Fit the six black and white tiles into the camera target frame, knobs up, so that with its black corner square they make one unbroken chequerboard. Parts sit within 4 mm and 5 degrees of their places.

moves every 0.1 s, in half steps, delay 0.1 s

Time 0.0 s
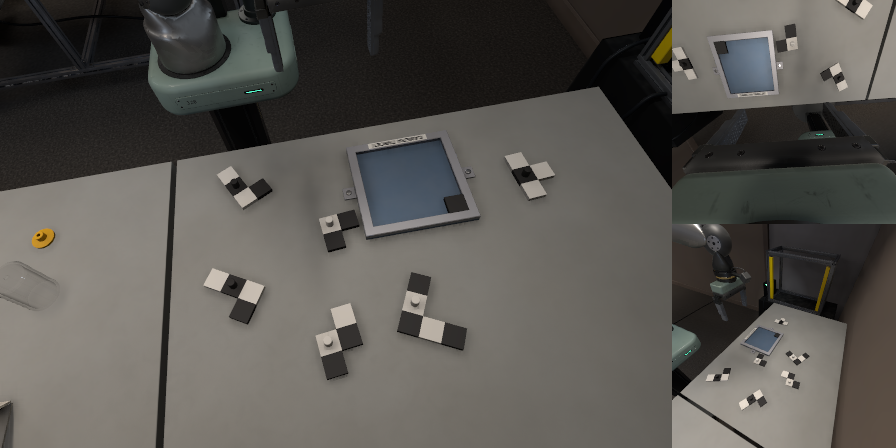C560 R492585358500600500401500483110e432510424

hold
R496500499
R487502499500502500500
R475506499500506500500
R464512498500510500460
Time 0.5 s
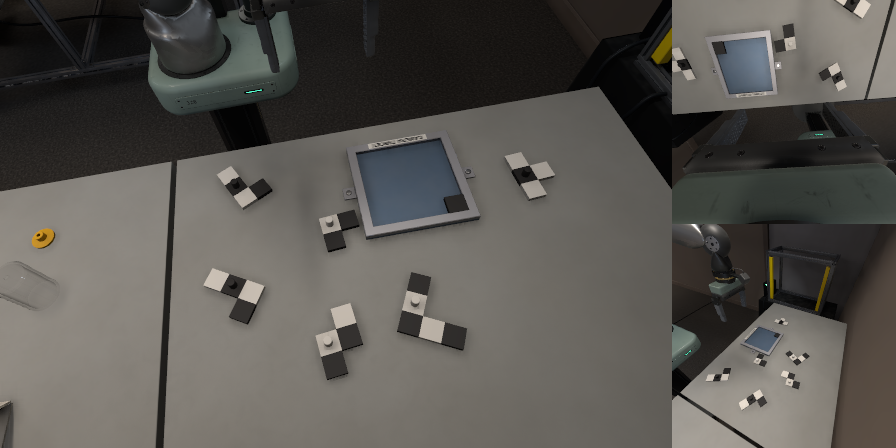C560 R490586358500600500401500484110e431510424

R453524497500512500460
R445536495500514500460
R438544495500516500464
R438552495500516500500
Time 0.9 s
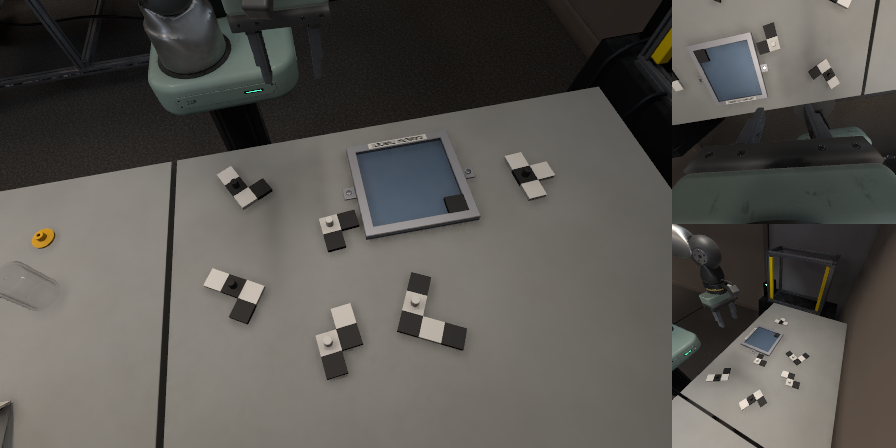C560 R478592357500600500400500494040e426509427

R439558497500514500500
R438564495500514500500
R438572495500516500500
R439578497500516500500
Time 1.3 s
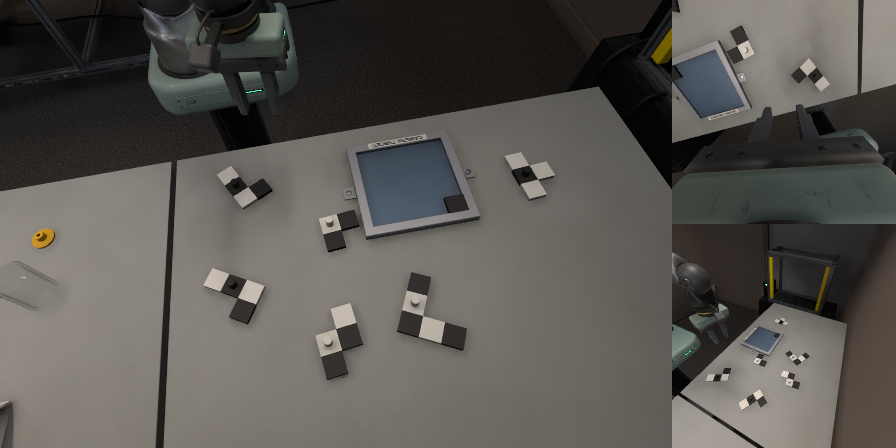C560 R464606356501600500400501506034e423508427

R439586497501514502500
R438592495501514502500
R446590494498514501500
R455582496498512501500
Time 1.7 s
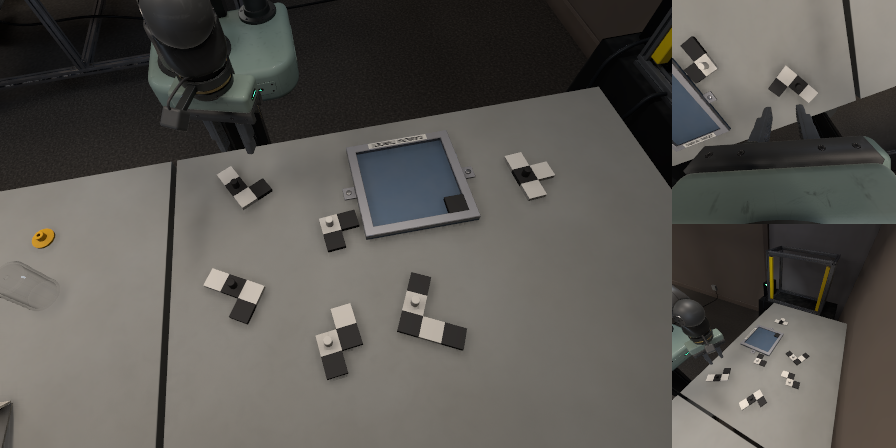C560 R451626356500600501402500518034e425509422

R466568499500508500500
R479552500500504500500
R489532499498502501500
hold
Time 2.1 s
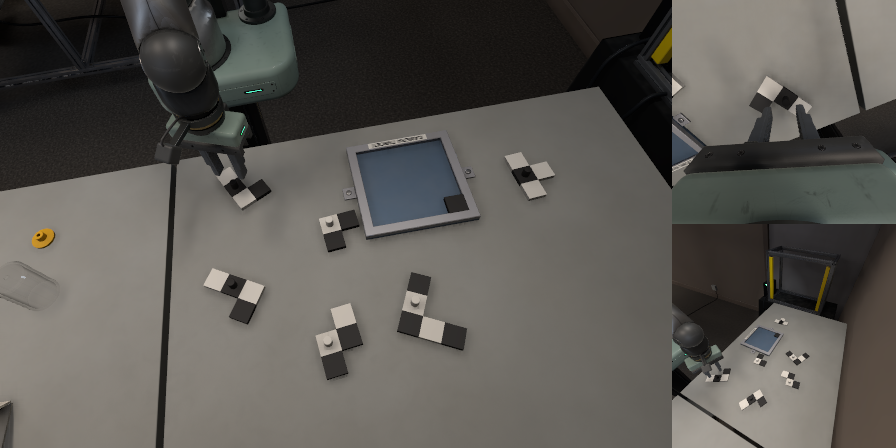C560 R444640355500600500403500523034e430513413

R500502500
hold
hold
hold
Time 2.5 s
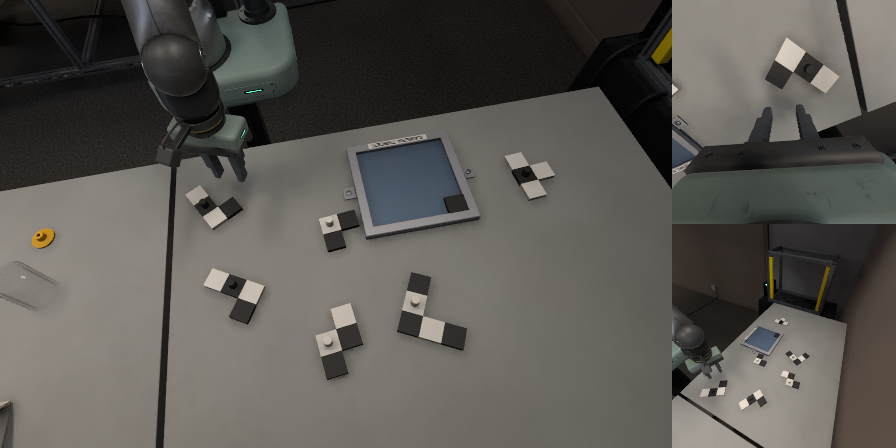C560 R444640355500600500403500523034e430513412

hold
R486500487
R468502474
R449504458502498499500
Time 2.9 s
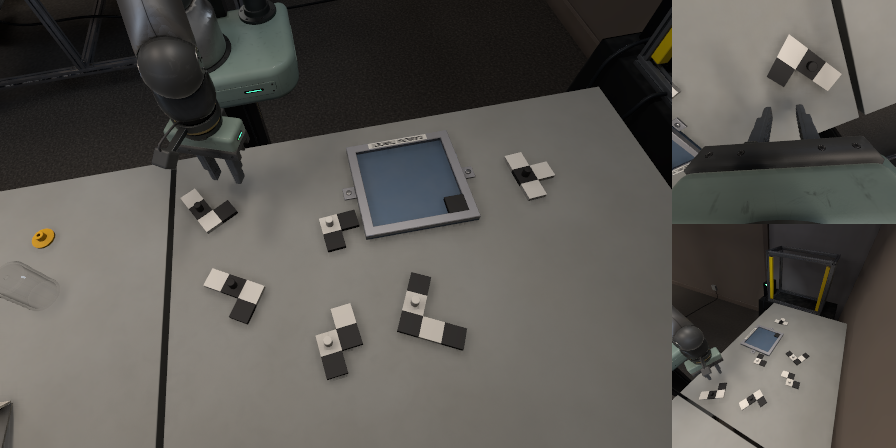C560 R442640353500600499403500523034e429513412

R438506449
R446508457
R468508474
R486516487
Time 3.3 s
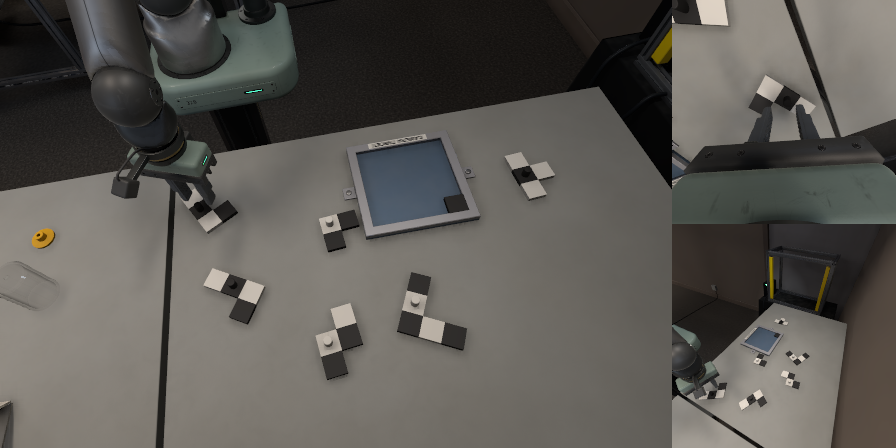C560 R430642344500600501402500522034e427516404

R495526495
R500526500
R500518500
R500510500
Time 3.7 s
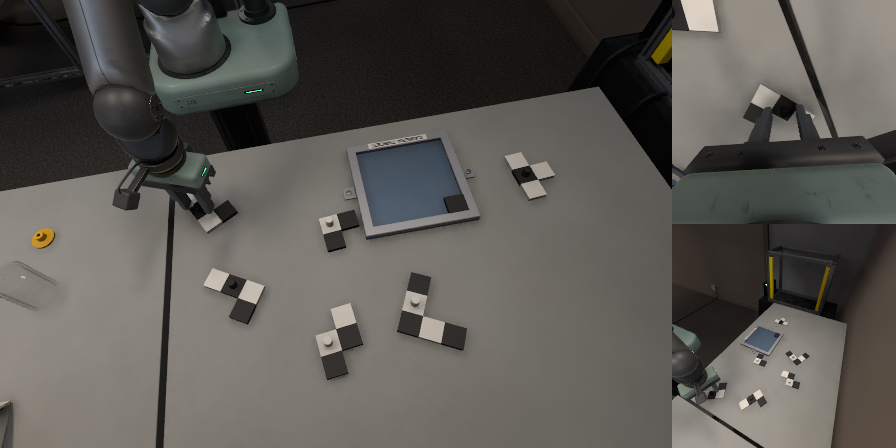C560 R429647343500600500402500522034e428518400

hold
R500500500
R500500500500500500466
hold
hold
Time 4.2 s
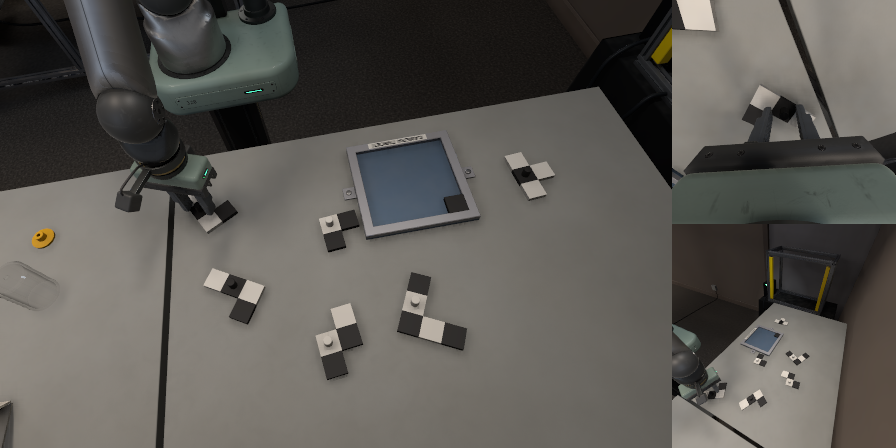C560 R429648343500600500402500522028e428518399

hold
R500498500
R500486500
R500474500
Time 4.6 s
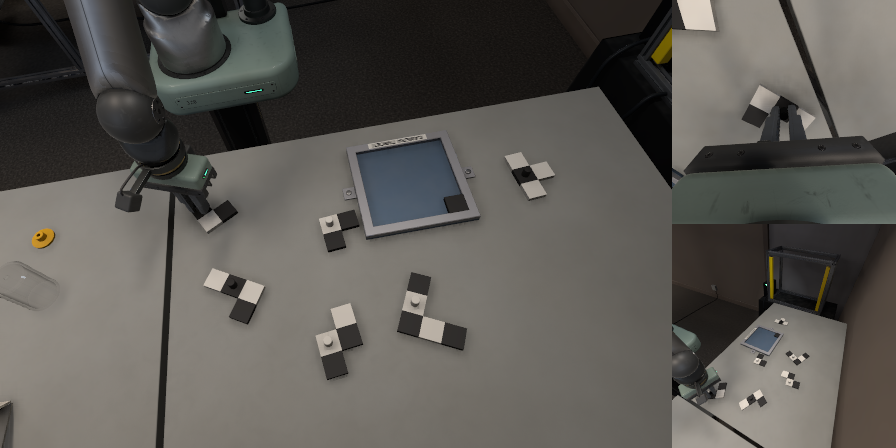C560 R429646343500600500402500522011e428518400

R500468500
R500466500
R500478500
hold
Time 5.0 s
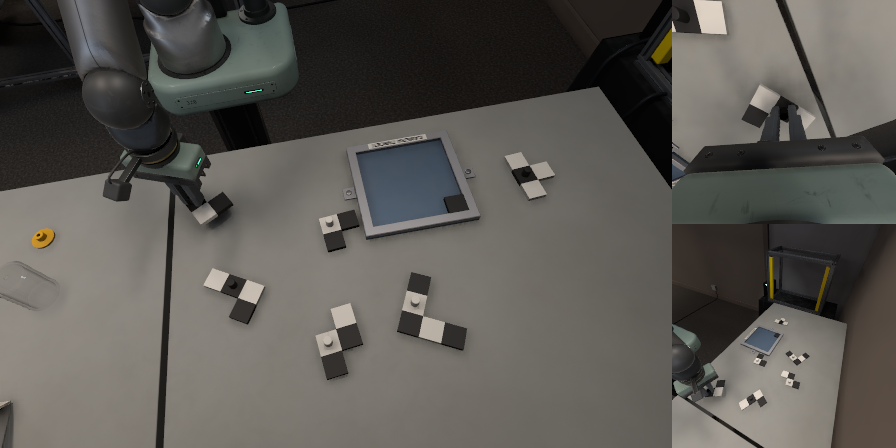C560 R429640343500600500402500522011e426515405

hold
hold
R515490502500494500500
R534482503500488500500
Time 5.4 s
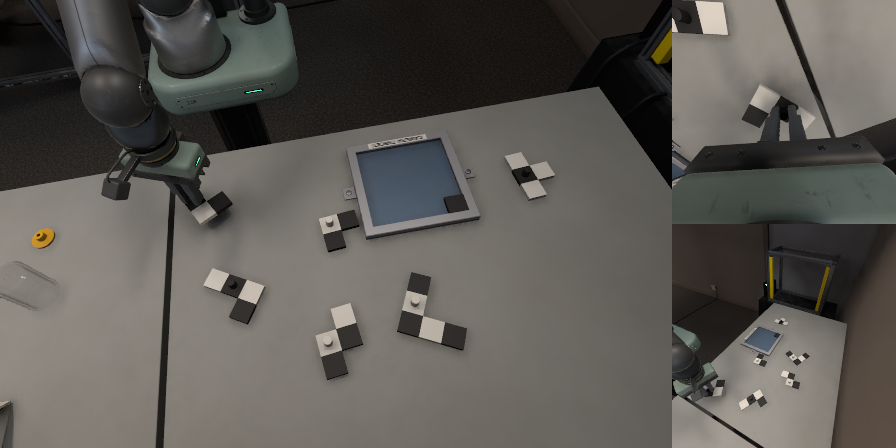C560 R431639343500600500402500520011e426515405

R562482505500482500500
R587486506500474500500
R609488509500468500500
R623494509499464498500e544510502
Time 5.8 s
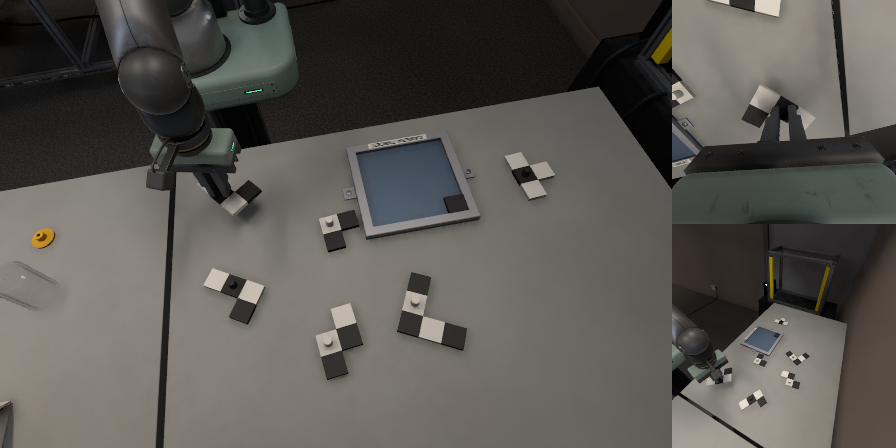C560 R449636345500600500400500501011e431515408

R629498509499462498500
R629498509500460500500
R627498510500460500500
R629500509499462498500
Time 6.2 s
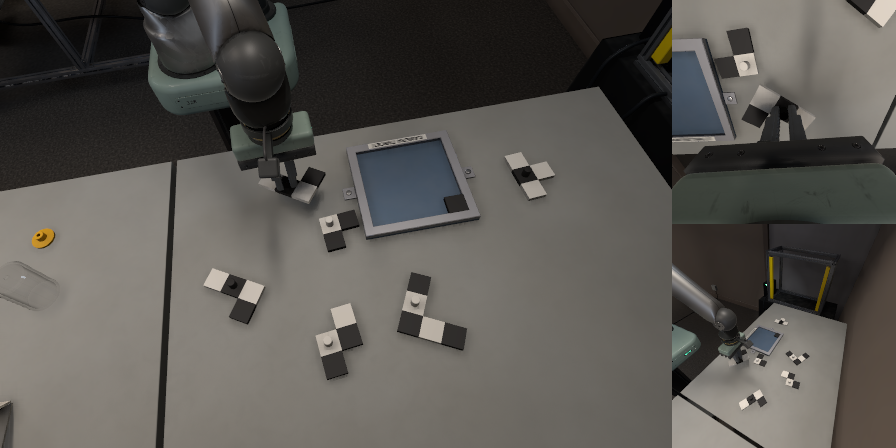C560 R474635346499600500403499475011e439518407

R627500510499462498500
R627500510499460498500
R630500511499462498500
R626502510500462500500
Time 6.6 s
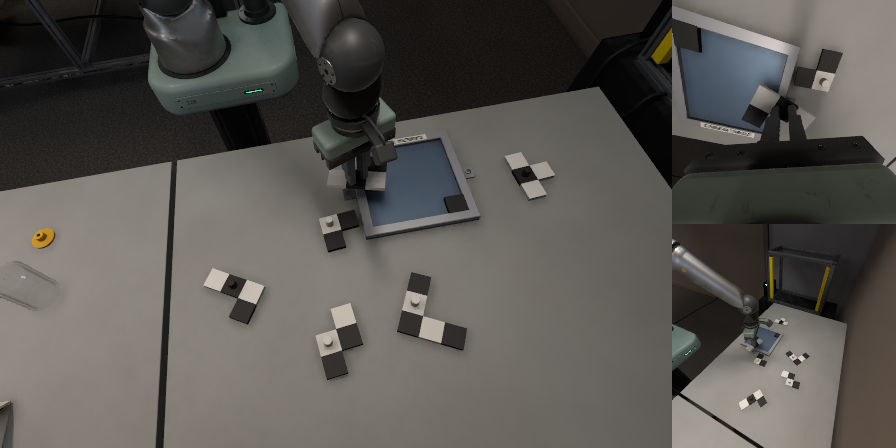C560 R507635348500600500417500444011e454526402

R607504509500468500500
R585506505499474498500
R557508504499482498500
R534512501500490500500
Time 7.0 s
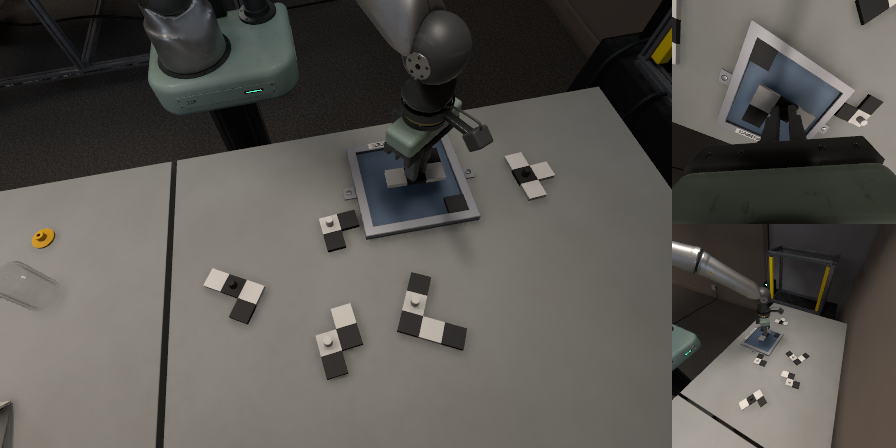C560 R525636349500600500430500429011e463533400

R515514502
R504516501
R500510500
hold
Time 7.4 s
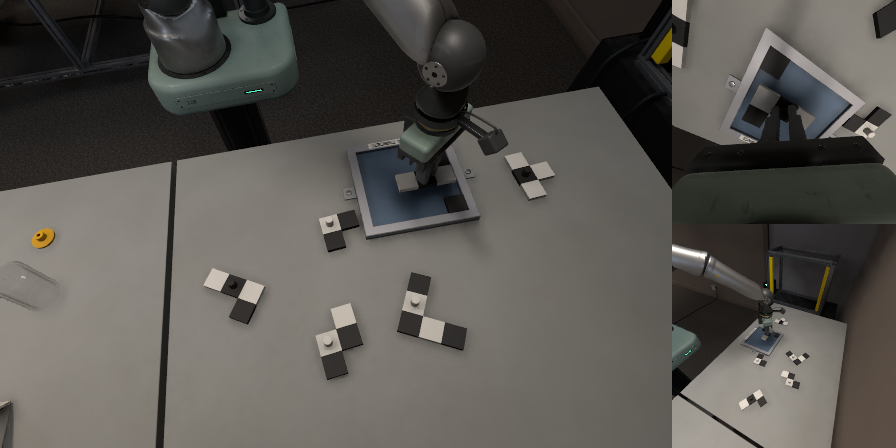C560 R528640350500600500432500427011e466537398

hold
R500502500
R502504499
R502506499
R502510499
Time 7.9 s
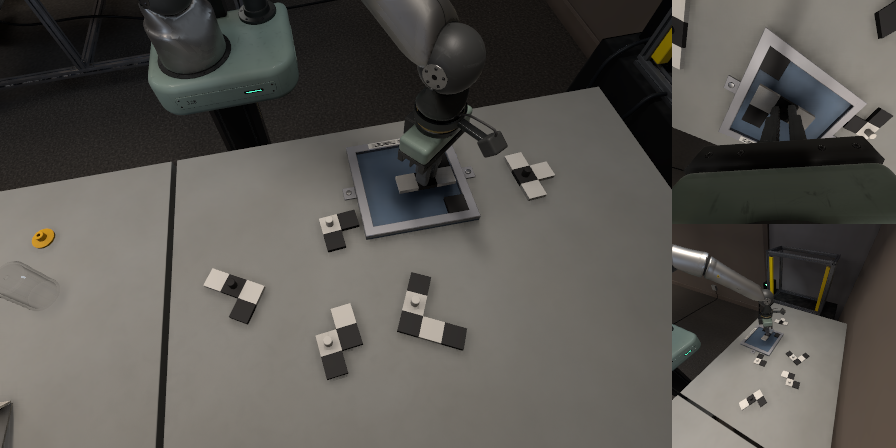C560 R528640350500600500432500427011e466537398

R500512500
R500510500
R502506499
hold
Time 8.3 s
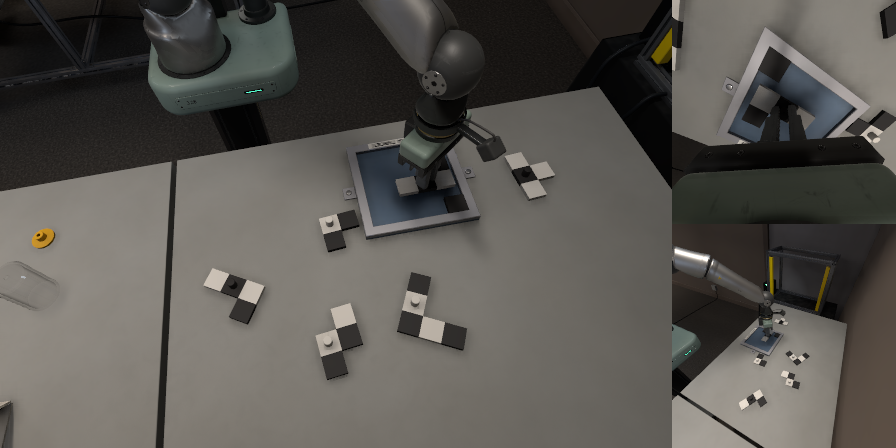C560 R529643349500600500432500427011e467538397

R502502499
hold
hold
R500498500
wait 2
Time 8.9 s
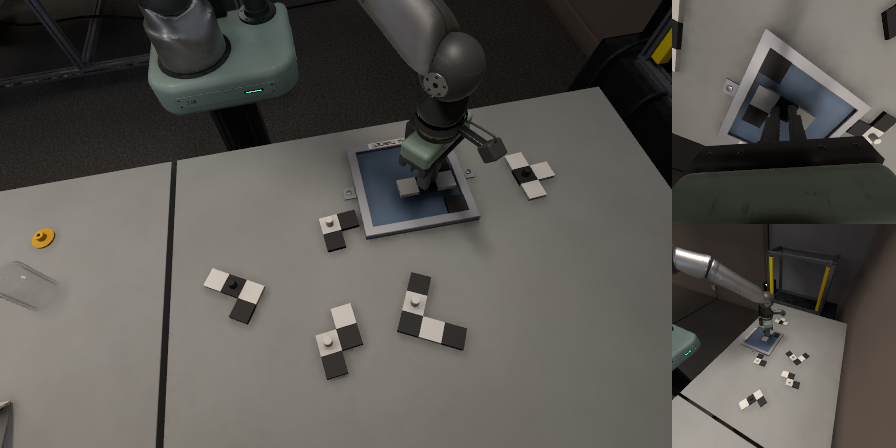C560 R529643349500600500432500427011e467539397

R500500500500500500515
hold
hold
hold
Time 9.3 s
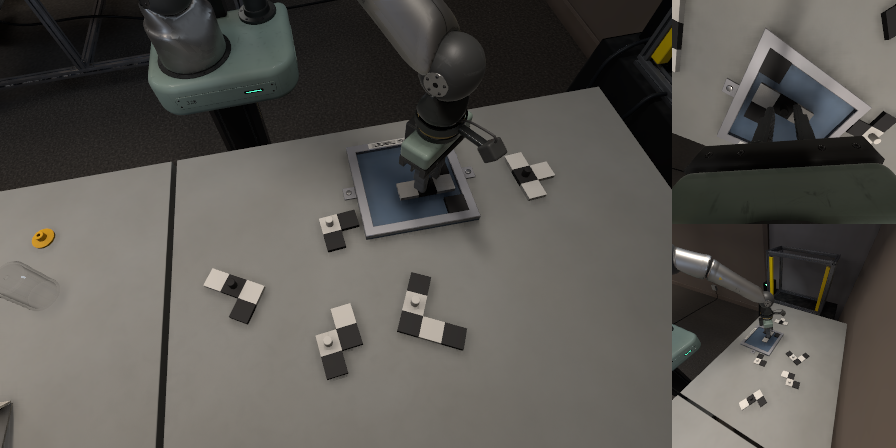C560 R529643349500600500432500427026e467539397

hold
hold
R500480500
R498460499
R488458493500496500500
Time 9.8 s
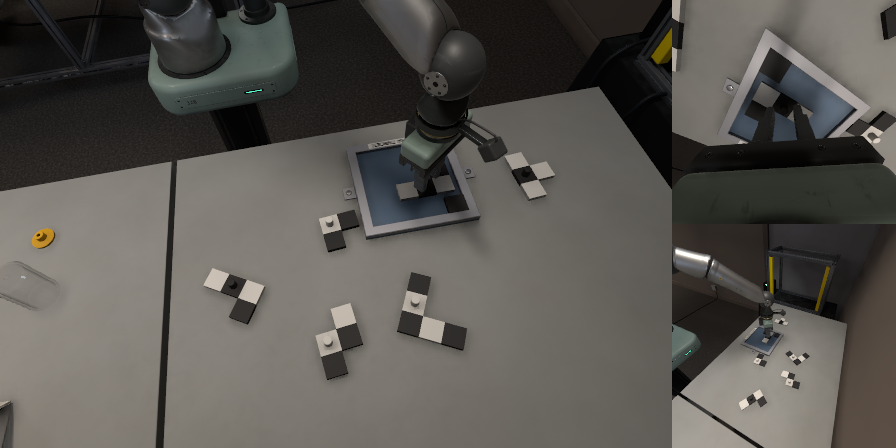C560 R529640349500600500432500427026e466537398

R473468485500488500508
R451476474500478500500
R431484463500468500500
R414492452500460500500
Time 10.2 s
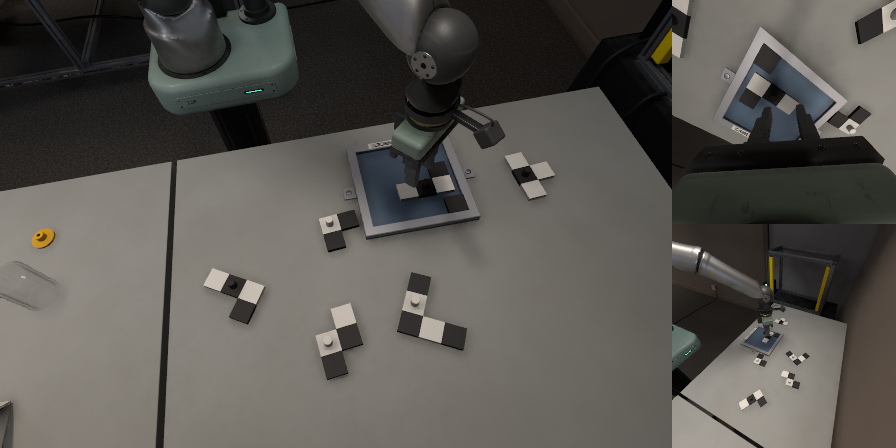C560 R521633345500600500441500419034e458532397

R402496447500456500500
R395498445500454500500
R397500444500452500500
R397500446500452500500
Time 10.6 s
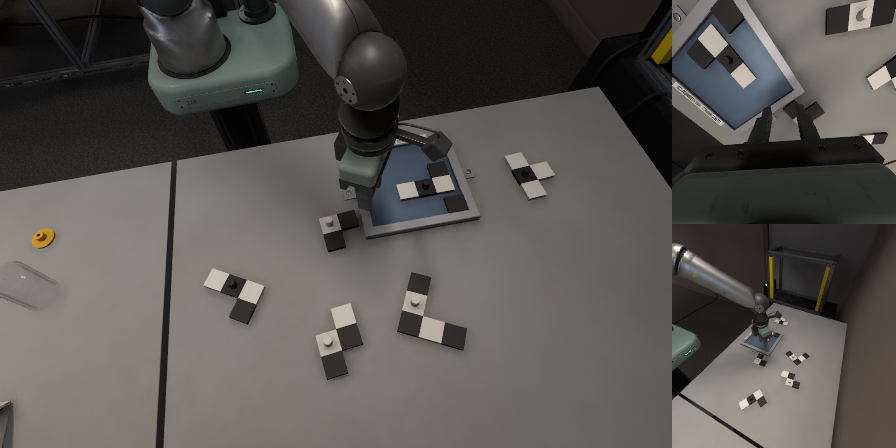C560 R499632333500600500472500404034e445528391

R397500444500452500500
R397500444500452500500e450498477
R397502444501452502500
R397504446501452502500
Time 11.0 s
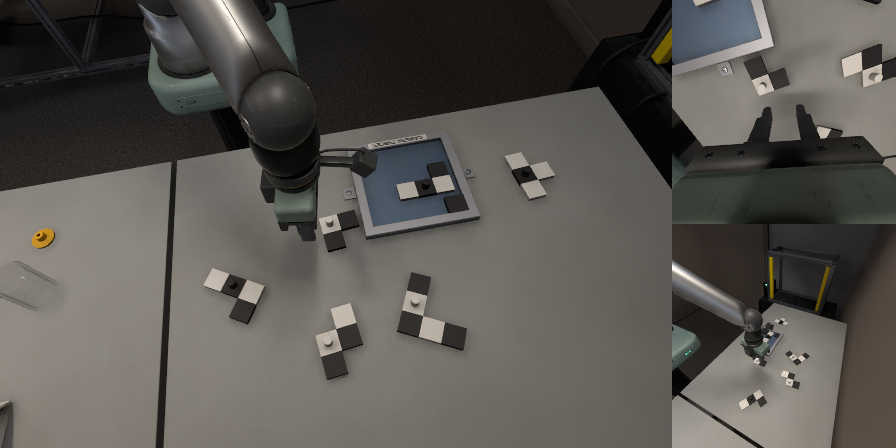C560 R475632321500600500509500400034e432527386

R399506445500454500500
R412510454500460500500
R431514463500468500500
R456518475500480500500
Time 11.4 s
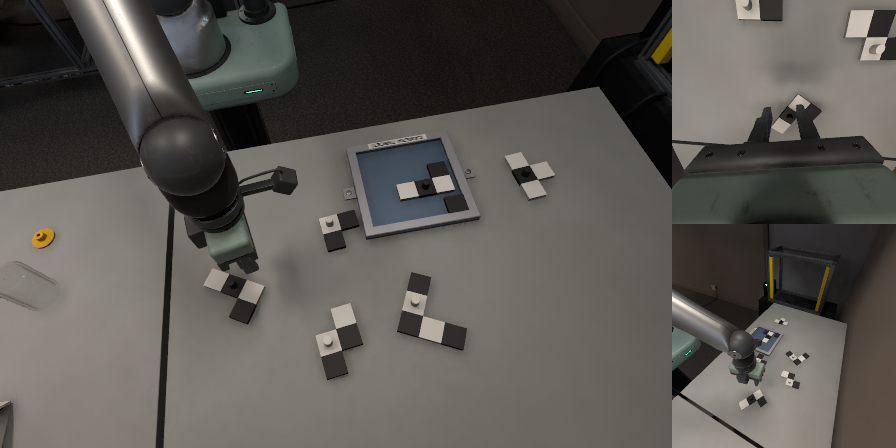C560 R456634312500600500538500408034e424529382

R473520485500488500500
R488512493
hold
hold
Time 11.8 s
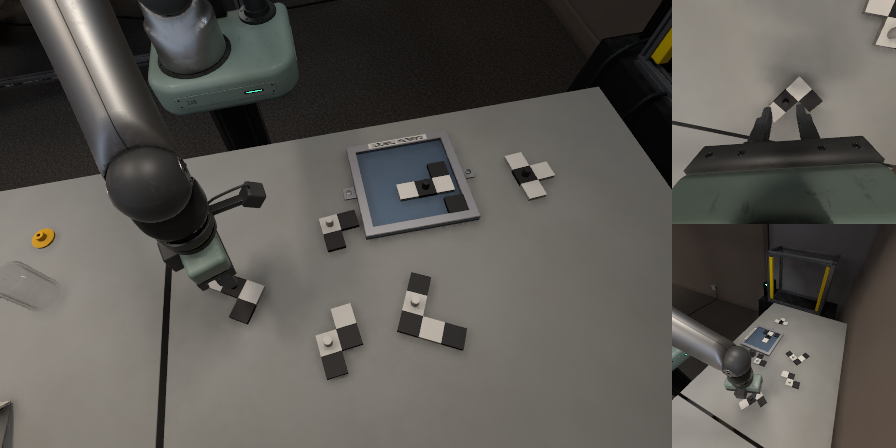C560 R449637308500600500548500413034e420531379

R499508498
R497516497
R498520494
R499522496
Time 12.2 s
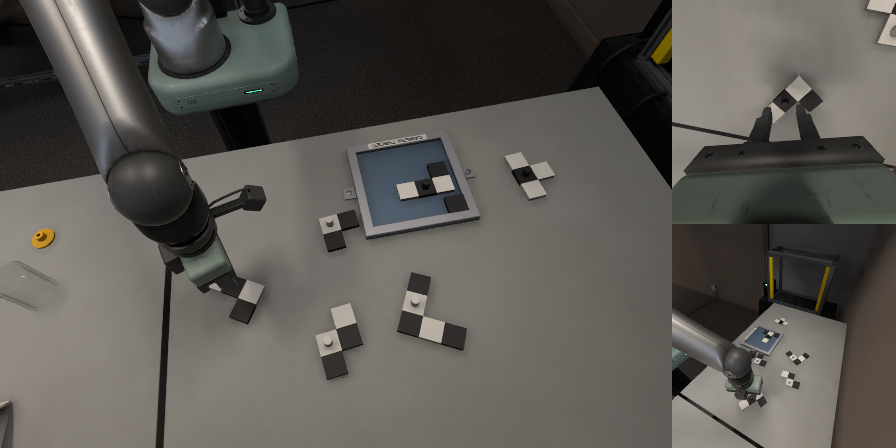C560 R449639307500600500548500412034e420532378

R499526498
R500530500
R500526500
R500518500
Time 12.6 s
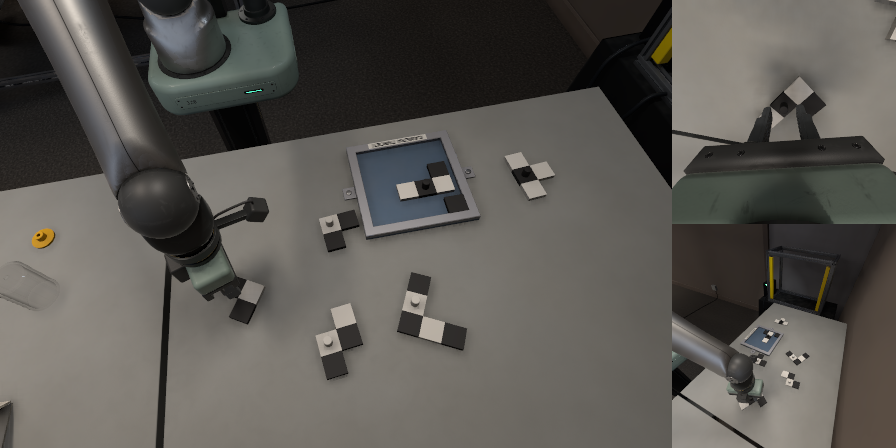C560 R449646307500600501548500412034e421535375

R500508500
hold
R500500500500498500466
hold
